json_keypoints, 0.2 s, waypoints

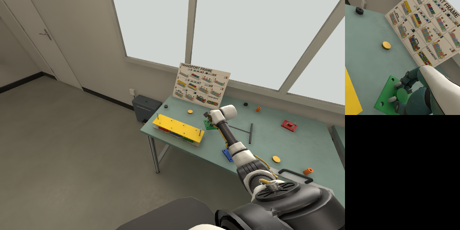R 508 -495 897, 0 0 -100, 94 -33 0, 23, tips 15 29 124, 24 66 125, 7 67 125, -10 43 56, -22 42 51. Base. Head -22 45. Camera 67 -37 1558, 65 -26 -71, -37 -93 0
{"arm": {"points": [508.0, -495.3, 1016.7, 487.6, -488.1, 896.7, 527.8, -502.1, 896.6], "thumb": [15.5, 29.0, 123.6], "index": [23.8, 66.4, 124.8], "middle": [6.7, 66.8, 124.6], "ring": [-10.1, 43.1, 55.8], "little": [-21.9, 41.7, 50.7]}, "base": [0.0, 0.0, 0.000], "head": [-0.383, 0.786]}

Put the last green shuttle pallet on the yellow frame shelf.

{"arm": {"points": [517.7, -463.4, 1053.9, 504.8, -457.6, 933.9, 529.8, -468.6, 933.8], "thumb": [18.5, 50.0, 116.6], "index": [21.8, 55.4, 121.8], "middle": [5.9, 56.0, 120.7], "ring": [-10.2, 43.4, 55.7], "little": [-21.5, 41.7, 50.6]}}
